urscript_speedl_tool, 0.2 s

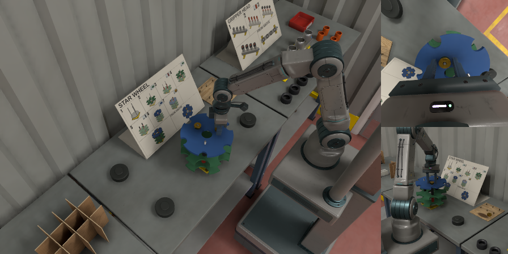R 128 1104 839, 0 100 0, -2 0 -100, 40. Base. Camera 1308, 1 80 61, 100 -1 0

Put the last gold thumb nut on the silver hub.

speedl(in_tool([0.013, -0.061, -0.094, 0.01, 0.01, -0.25]), a=5)
rq_move(162)
set_base([0.000, 0.000, 0.00])
